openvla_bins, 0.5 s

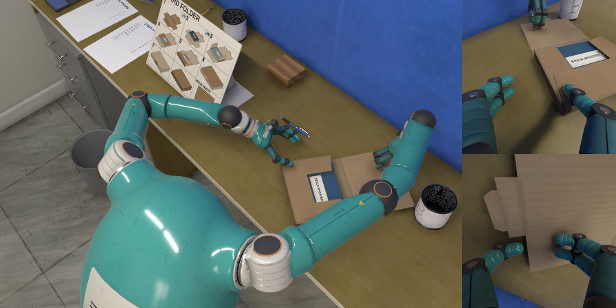R 506 33 1551, -10 51 85, -98 8 -16, 44, tips 0 -31 130, 12 30 131, -12 30 131. L 195 -11 1564, 85 43 31, -22 81 -54, 80, tips 0 49 145, 12 -48 147, -12 -48 147. Base. Camera 1302, -7 -60 -80

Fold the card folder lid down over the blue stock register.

123 128 127 126 120 132 88 128 128 128 128 128 128 128 128 128 128 128 128 128 128 128 156 128 128 128 128 128 128 128 128 128 128 128 128
